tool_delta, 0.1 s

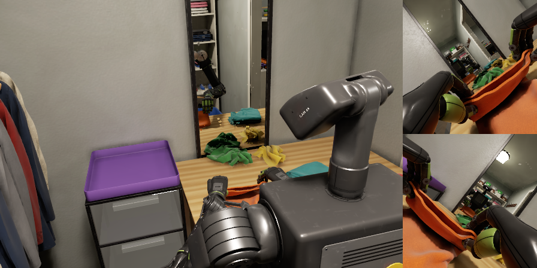R 206 699 1069, -37 72 59, -39 -70 60, 2, tips 16 40 124, 22 57 125, 3 56 125, -13 51 122, -28 53 109. L 47 698 1036, 9 72 69, -9 69 -71, 3, tips 15 -38 125, 22 -55 127, 4 -55 126, -13 -47 121, -27 -49 109. Base. Camera 1580, -2 40 92, 100 6 0

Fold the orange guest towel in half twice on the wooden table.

R501499498500500500498t500514495i499491497m500496498r500501500 L500500499500500500497t502481493i498512495m501506497r500500500l500500500
